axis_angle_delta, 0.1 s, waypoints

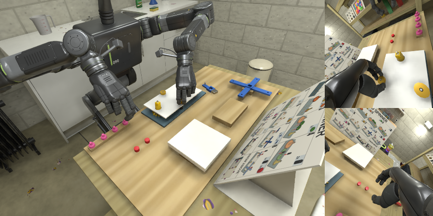R 484 -268 165, 0 0 -100, 100 -1 0, 37, tips 15 21 125, 23 73 126, 6 72 125, -10 40 66, -22 39 60. L 504 -7 67, 1 0 -100, -64 77 -1, 17, tips 18 -31 124, 25 -65 125, 5 -61 123, -10 -43 56, -22 -41 51. Base. Camera 879 -467 519, -57 52 -64, 72 69 -8

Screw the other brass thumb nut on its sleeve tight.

right position: 0.0 0.0 0.0; rotation: -0.02 -0.22 -0.98 0.6; gripper: 3.7; thumb: 0.0 0.0 -0.1; index: 0.0 0.0 0.0; ring: 0.0 0.0 0.0; little: 0.0 0.0 0.0
left position: 0.0 0.0 0.5; rotation: -0.05 0.40 -0.92 0.5; gripper: 2.1; thumb: -0.1 0.1 0.0; index: 0.0 -0.2 0.0; middle: 0.0 -0.3 0.0; ring: 0.0 0.0 0.0; little: 0.1 0.1 0.1
base: 0.0 0.0 0.0
